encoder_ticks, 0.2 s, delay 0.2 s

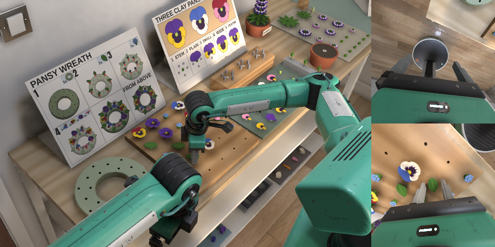R joints 56 62 -65 114 -106 91 14, 510 -335 45, 0 0 -100, -56 83 0, 40. L joints 93 21 -78 128 -80 99 -72, 359 21 232, -1 0 -100, 0 -100 0, 110. Torso joints 580. Base. Camera 144 382 1019, 34 -60 -72, -85 -53 4
2685,2755,1313,3340,839,3081,2206,40,3102,2288,1162,3504,1141,3172,1228,110,580,0,0,2048

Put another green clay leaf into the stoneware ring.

2676,2754,1310,3335,832,3072,2210,0,3102,2288,1162,3504,1141,3172,1228,110,580,0,0,2048
